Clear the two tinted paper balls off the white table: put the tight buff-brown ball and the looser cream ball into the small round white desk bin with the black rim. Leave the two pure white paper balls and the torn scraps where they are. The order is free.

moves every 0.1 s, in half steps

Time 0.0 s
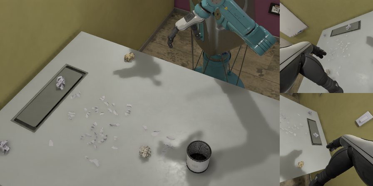C549 R493731607500600500403500477096t515488623i521606624m504606625e500710679 L530731518500600499597500524096t515512623i521394624m504394625e605732512

hold
L498518502500506500500t500496501i500505501m500505500
L498544502500512500500
L492574507500520500500t500496501i500506501m500505500
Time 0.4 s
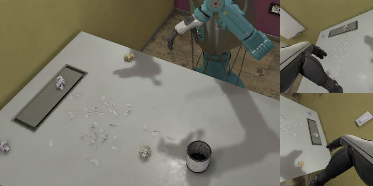C549 R493731607500600500403500477096t515488623i521606624m504606625e500710679 L530737518500600499598500518095t515508624i521399625m504398625e604737511

L487594515500528500500t500495500i500504500m500505500
L480602524500532500500t500495501i500502500m500501500
L474604530500532500500t500487502i500507501m500503500
L467600540500532498500t500497500i500501500m500501500
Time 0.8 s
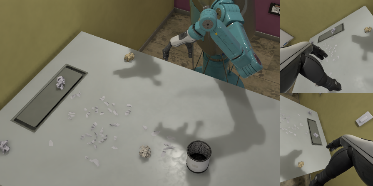C549 R493731607500600500403500477096t515488623i521606624m504606625e500710679 L525759524499600499600501495081t515499626i521406626m504402625e597760509

L461592549500532498500t500493501i500505501m500504500
L456582557500532500500t500506499i500497499m500501500
L450574562500532500500t500505499
L448562562502530502500e500466494
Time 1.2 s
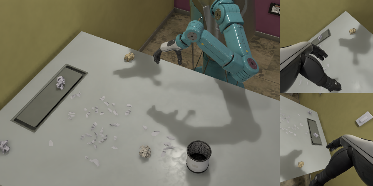C549 R493731607500600500403500477096t515488623i521606624m504606625e500710679 L515776536500600499596499471084t515502625i521404625m504403625e594768510

L452548556502526502500e483474493
L456540551502522502500e450520502
L446540558502524502500
L439544571500528500500
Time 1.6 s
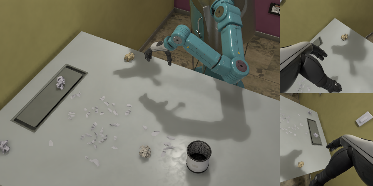C549 R493731607500600500403500477096t515488623i521606624m504606625e500710679 L504786549500600499589500454085t515503624i521403625m504403625e585770510

L436544581500532500500
L436540585500532502500
L438538583500532502500
L438534583500532502500
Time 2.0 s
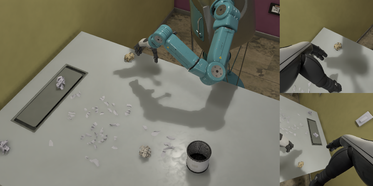C549 R493731607500600500403500477096t515488623i521606624m504606625e500710679 L491794567500600499575500434085t515503624i521403625m504403625e563781518

L438532585500532502500
L440532587500532500500
L440534587500530500500
L440534585500530502500
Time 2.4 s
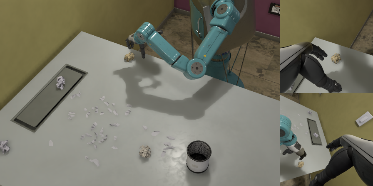C549 R493731607500600500403500477096t515488623i521606624m504606625e500710679 L478801585500600499558499418085t515503624i521403625m504403625e545786531

L449536578502528502500
L461538567502526502500
L477528542500516502500
L491512517500506502500
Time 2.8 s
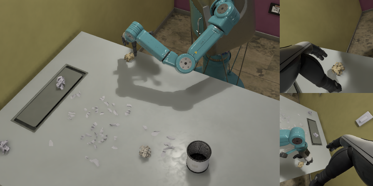C549 R493731607500600500403500477096t515488623i521606624m504606625e500710679 L470808597500600499544500410085t515503624i521403625m504403625e535788542

L498502502
hold
Lt500499500i500502500m500501500
L496514506t500495500i500506500m500505500
L491534517i500506500
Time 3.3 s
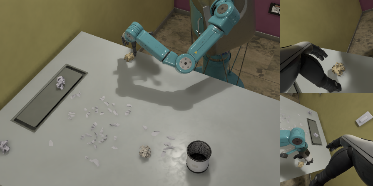C549 R493731607500600500403500477096t515488623i521606624m504606625e500710679 L470809598499600500544500410081t515502624i521406625m504405625e535788542

L487552521t500495500i500506500m500505500
L487562519t500498500i500501500m500501500
L489562517t500493500i500505500m500503500
L493556513t500498500i500501500
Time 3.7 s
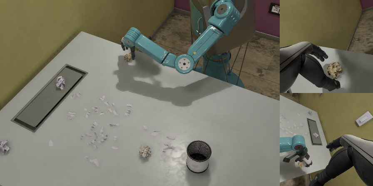C549 R493731607500600500403500477096t515488623i521606624m504606625e500710679 L467821602499600500544500410071t515496625i521411625m504409625e536793546

L496544506t500495500i500504500
L498534502t500501500i500499500
L500520500
L500508500
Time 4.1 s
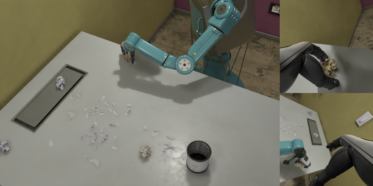C549 R493731607500600500403500477096t515488623i521606624m504606625e500710679 L467829603499600500544500410068t515494625i521412625m504411625e537796548

hold
L500500500
Lt500499500i500502500m500501500
Lt500496500i500506500m500505500
hold
Lt500496500i500506500m500505500
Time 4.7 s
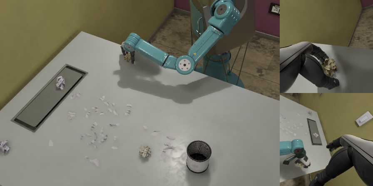C549 R493731607500600500403500477096t515488623i521606624m504606625e500710679 L467829603499600500544500410061t515492625i521417625m504415625e537796548

Lt500496500i500505500m500505500
Lt500496500i500505500m500505500
Lt500496500i500505500m500505500
Lt500496500i500505500m500505500
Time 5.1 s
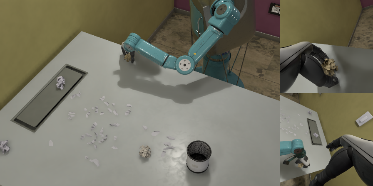C549 R493731607500600500403500477096t515488623i521606624m504606625e500710679 L467829603499600500544500410051t516487625i521423625m504421625e537796548

Lt500496500i500505500m500505500
Lt500496500i500504500m500505500
Lt500496500i500504500m500505500
Lt499500500i500499500m500505500
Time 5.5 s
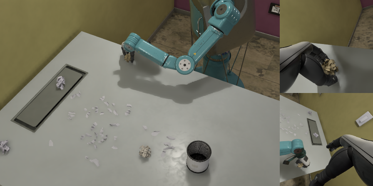C549 R493731607500600500403500477096t515488623i521606624m504606625e500710679 L467829603499600500544500410042t515484625i521428625m504427626e537796548

Lt500498500i500501500m500501500
Lt500493499i500503499
Lm500500499
Lt500493499i500504500m500502499
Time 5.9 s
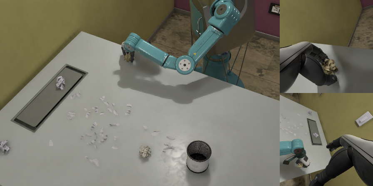C549 R493731607500600500403500477096t515488623i521606624m504606625e500710679 L467829603499600500544500410040t515482624i521428625m504427625e537796548

Lm500503499
hold
Li500504499
hold
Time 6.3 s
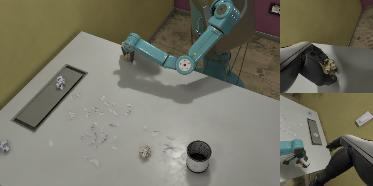C549 R493731607500600500403500477096t515488623i521606624m504606625e500710679 L467829603499600500544500410039t515482624i521429625m504428625e537796548

L500486500
L502466498
L504442496
L504422494500498500500
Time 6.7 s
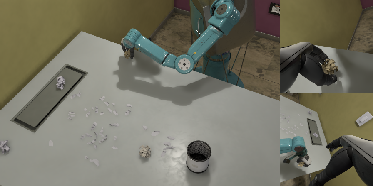C549 R493731607500600500403500477096t515488623i521606624m504606625e500710679 L467820602499600500545500411038t515482624i521429625m504428625e536793547

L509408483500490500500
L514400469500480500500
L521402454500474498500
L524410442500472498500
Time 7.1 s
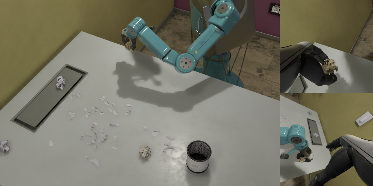C549 R493731607500600500403500477096t515488623i521606624m504606625e500710679 L471799595499600500558500418038t515481624i521429625m504428625e535786541

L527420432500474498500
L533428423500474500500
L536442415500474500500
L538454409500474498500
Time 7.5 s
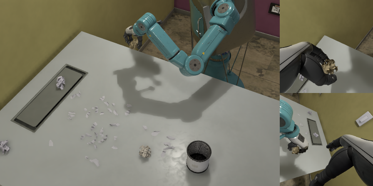C549 R493731607500600500403500477096t515488623i521606624m504606625e500710679 L478785578499600500573501431037t515481624i521430625m504428625e541780530

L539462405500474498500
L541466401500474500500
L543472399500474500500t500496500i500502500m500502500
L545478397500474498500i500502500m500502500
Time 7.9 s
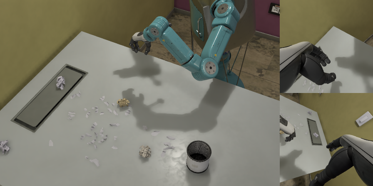C549 R493731607500600500403500477096t515488623i521606624m504606625e500710679 L487778556499600500585501447030t515476624i521432625m504430625e555776519

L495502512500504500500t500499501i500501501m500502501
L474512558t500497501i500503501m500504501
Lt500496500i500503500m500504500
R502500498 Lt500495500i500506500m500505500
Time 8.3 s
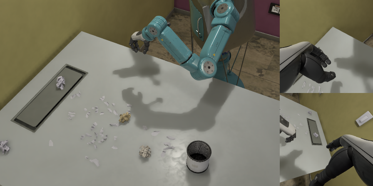C549 R493731607500600500403500477096t515488623i521606624m504606625e500710679 L485779560499600500582501443023t515473625i521436625m504435625e553776520

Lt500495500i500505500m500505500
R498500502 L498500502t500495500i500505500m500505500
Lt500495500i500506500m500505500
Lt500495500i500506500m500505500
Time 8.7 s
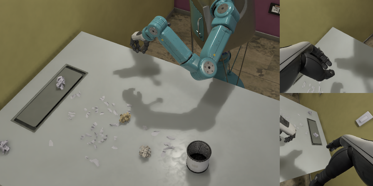C549 R493731607500600500403500477096t515488623i521606624m504606625e500710679 L485779561499600500582501443011t516467625i521443626m504441626e553776520

Lt499495500i500506500m500505500
Lt499495500i500506500m500505500
L500502496t500502500i500497500m500497500
L496510476496502502500t500509500i500489500m500490500
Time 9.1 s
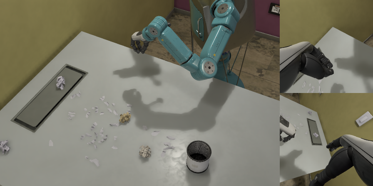C549 R493731607500600500403500477096t515488623i521606624m504606625e500710679 L485779560499600500582501443005t515464625i521446626m504443625e553776520

L489520453494506504500t500514500i500482500m500488500
L485532431492510507500t500517500i500481500m500487500
L484540417490512507500t500518500i500481500m500486500
L481542409488512507500t500518499i500482499m500484500
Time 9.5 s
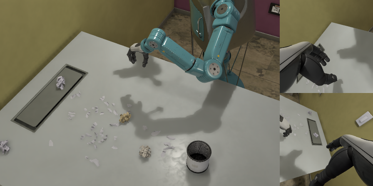C549 R493731607500600500403500477096t515488623i521606624m504606625e500710679 L481786544494600494578501437047t515485625i521422626m504425626e559777518

L481540407489512509500t500518499i500482499m500482500
L481540405489514509500t500516500i500484500m500481500
L481540405491514509500i500490500
L479542407491512509500
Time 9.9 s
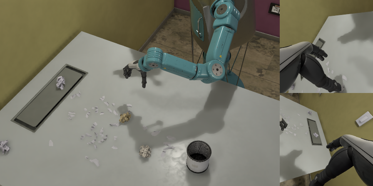C549 R493731607500600500403500477096t515488623i521606624m504606625e500710679 L477795524487598488571501430084t515503625i521403626m504404626e562777517

L479544407489512509500
L479544409489512509500
L478544413489512511500
L476542423491512511500
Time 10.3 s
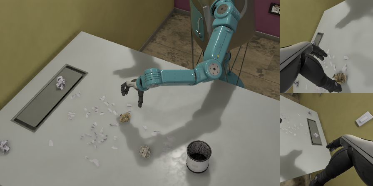C549 R493731607500600500403500477096t515488623i521606624m504606625e500710679 L472804505479596483564501423086t515504625i521403626m504404626e558777518

L479538437492510507500
L487522465494506504500
L495508488
hold
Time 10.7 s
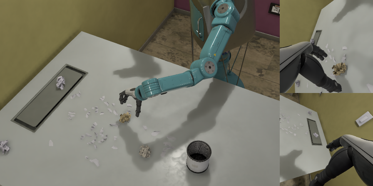C549 R493731607500600500403500477096t515488623i521606624m504606625e500710679 L470809498475595482561501421086t515504625i521403626m504404626e553775520

hold
L484530507t500498500i500502500m500502500
L473560512t500496500i500505500m500504500
L469574510m500504500
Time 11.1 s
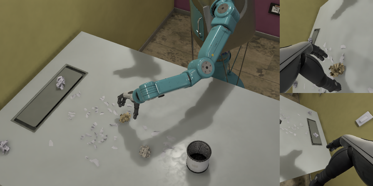C549 R493731607500600500403500477096t515488623i521606624m504606625e500710679 L466817500476595482561501421080t515501625i521407626m504406626e551777522

L472568502t500496500i500504500m500504500
L480556497t500496500i500504500m500504500
L488544495
L494524496t500499500i500501500m500501500
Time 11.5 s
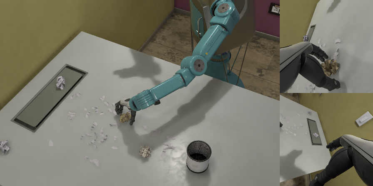C549 R493731607500600500403500477096t515488623i521606624m504606625e500710679 L462828499475595482561501421071t515497625i521411625m504410626e544777527

L498508498t500492500i500505500m500503499
Lt500501500i500501500m500500499
Lt500494500i500504500m500503500
Lt500499500
Lt500497500i500504500m500505501
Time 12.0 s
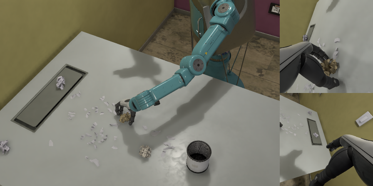C549 R493731607500600500403500477096t515488623i521606624m504606625e500710679 L462828499475595481561500421063t515492625i521415626m504413625e543776527

Lt500497500i500505500m500505500
Lm500505500
Lt500497500i500505500m500505500
Lt500497500i500505500m500505500
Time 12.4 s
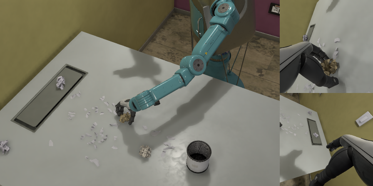C549 R493731607500600500403500477096t515488623i521606624m504606625e500710679 L462828499475595481561500421055t515489625i521420626m504419625e543776527

Lt500497500i500505500m500505500
Lt500496500i500505500m500505500
Lt500496500i500506500m500505500
Lt500496500i500505500m500505500
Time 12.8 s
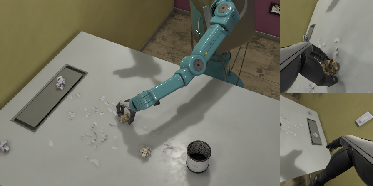C549 R493731607500600500403500477096t515488623i521606624m504606625e500710679 L462828499475595481561500421044t515485625i521427626m505426625e543776527

Lt500495500i500506500m500505500
Lt500495500i500506500m500505500
Lt500494500i500506500m500505500
Lt500497499i500502499m500501499
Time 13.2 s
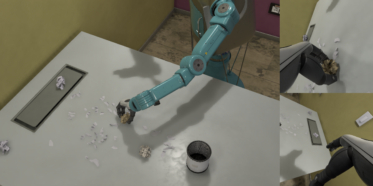C549 R493731607500600500403500477096t515488623i521606624m504606625e500710679 L462828499475595481561500421036t515482625i521432626m505431626e543776527

Lt500493499i500503499m500501499
hold
Lt501492499i500505499m500503499
L500498500t501493499
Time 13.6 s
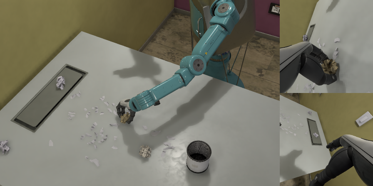C549 R493731607500600500403500477096t515488623i521606624m504606625e500710679 L462828499475595481561500421035t515481625i521432626m505430625e543776527

L502482500
L506462496500498500500
L519444487500490498500
L532432474502480498500
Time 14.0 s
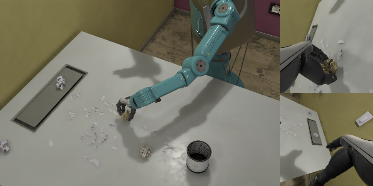C549 R493731607500600500403500477096t515488623i521606624m504606625e500710679 L464821498476595480564500423033t515480625i521433625m505431625e547776525

L547434460504470498500
L557438450504464498500
L566444445504464498500
L574450441504464498500e574482465
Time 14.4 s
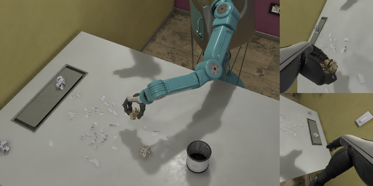C549 R493731607500600500403500477096t515488623i521606624m504606625e500710679 L476808487483596478580500441033t515480624i521433625m505432625e560776517

L578458436504462498500
L575462434504462498500
L575470434506462498500
L575474432506462498500
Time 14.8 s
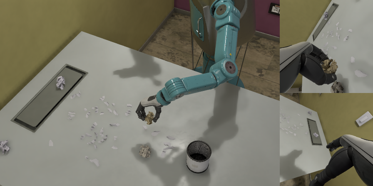C549 R493731607500600500403500477096t515488623i521606624m504606625e500710679 L492799474491597477594500465032t515480624i521434625m505432625e575771511

L577476432504464498500
L577478434504464500500
L578482436504462500500
L577486434504462498500
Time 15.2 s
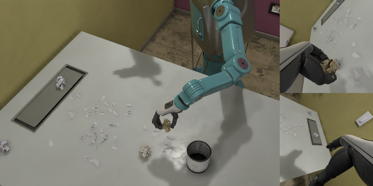C549 R493731607500600500403500477096t515488623i521606624m504606625e500710679 L509795459498598479600501493032t515479624i521434625m505432625e587765509

L579490432504462498500
L581494432504462500500e546458497
L583500432504462500500
L579504434502464500500
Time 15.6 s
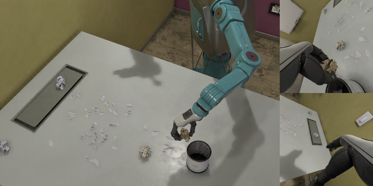C549 R493731607500600500403500477096t515488623i521606624m504606625e500710679 L527794445504598483598500521032t515479624i521434625m505432625e596757508

L566506443502468502500
L553506456502476502500
L530506476500486500500
L511502491
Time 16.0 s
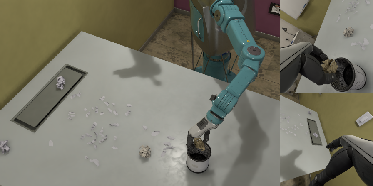C549 R493731607500600500403500477096t515488623i521606624m504606625e500710679 L538795435506599485593500538032t515479624i521434625m505432625e598751508

hold
L500500500500500500500
hold
hold
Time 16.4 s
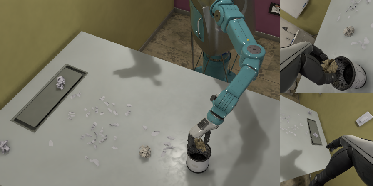C549 R493731607500600500403500477096t515488623i521606624m504606625e500710679 L539795435506599485592500538032t515479624i521434625m505432625e599750508

L498522504
L501544508
L504546506
L504534502
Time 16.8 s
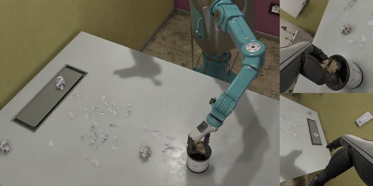C549 R493731607500600500403500477096t515488623i521606624m504606625e500710679 L539802436507599485592500538032t515479624i521434625m505432625e600747509

L500520500
hold
hold
hold
Lt500498500i500502500m500501500
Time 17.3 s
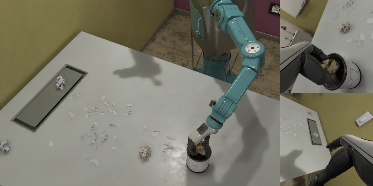C549 R493731607500600500403500477096t515488623i521606624m504606625e500710679 L539804436506599485592500538032t515479624i521434625m505432625e600748509

Lt500501500i500501500m500501500
Li500499500m500499500
L500496500t500501500i500498500m500498500
Lt500502500i500497500m500497500
